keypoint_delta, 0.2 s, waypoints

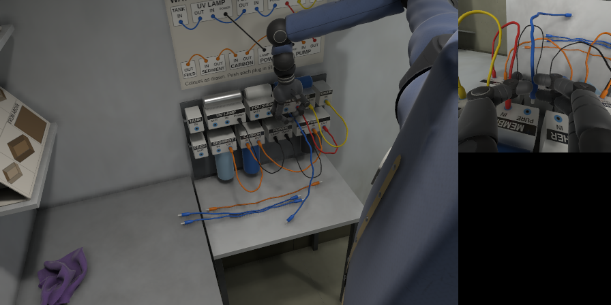R 170 807 1246, 13 99 10, -94 15 -29, 2, tips 0 -15 158, 15 7 161, -15 12 160. Base. Camera 1883, -6 61 79, 100 9 0

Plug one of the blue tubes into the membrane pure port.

R505506526497500499505499503t500515491i500486490m500488493 B500500500
